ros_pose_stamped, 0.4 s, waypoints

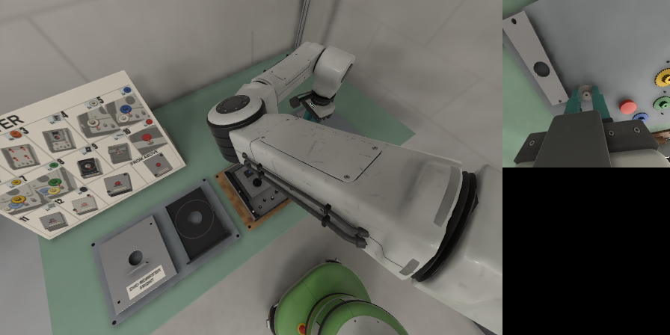R 727 -257 17, 0 0 -100, -99 14 0, 24. Base. Head -34 64. Camera 493 160 543, 36 -25 -90, -57 -82 0
pose: {position: {x: 0.7271, y: -0.2569, z: 0.0165}, orientation: {x: 0.657, y: -0.754, z: -0.002, w: 0.000}}
gripper: {position: 0.0236}
base: {forward: 0.0000, left: 0.0000, turn_left: 0.000}
head: {pan: -0.602, tilt: 1.119}

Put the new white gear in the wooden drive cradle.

pose: {position: {x: 0.7274, y: -0.2569, z: 0.0147}, orientation: {x: 0.657, y: -0.754, z: -0.002, w: 0.000}}
gripper: {position: 0.0176}
